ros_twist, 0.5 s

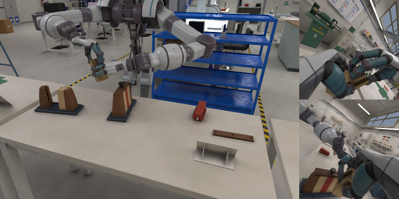R 664 79 285, 7 36 -93, 26 89 37, 49, tips 22 21 153, 30 90 155, 5 91 154. L 678 93 255, -19 -94 -29, -98 19 1, 37, tips 20 -29 152, 29 -87 155, 5 -88 155. Base. Camera 1639 749 627, -84 -31 -44, -35 94 1

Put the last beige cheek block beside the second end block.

right_twist: {linear: {x: 0.000, y: 0.000, z: -0.005}, angular: {x: 0.00, y: 0.00, z: 0.00}}
right_gripper: {position: 0.033}
right_thumb: {thumb_x: 0.004, thumb_y: 0.043, thumb_z: -0.015}
right_index: {index_x: -0.001, index_y: -0.029, index_z: -0.009}
right_middle: {middle_x: 0.000, middle_y: -0.019, middle_z: -0.005}
left_twist: {linear: {x: 0.000, y: 0.002, z: -0.008}, angular: {x: 0.00, y: 0.00, z: 0.00}}
left_gripper: {position: 0.038}
left_thumb: {thumb_x: -0.007, thumb_y: 0.068, thumb_z: 0.020}
left_index: {index_x: 0.001, index_y: -0.054, index_z: 0.016}
left_middle: {middle_x: -0.002, middle_y: -0.031, middle_z: 0.009}
cmd_vel: {linear: {x: 0.000, y: 0.000}, angular: {z: 0.000}}
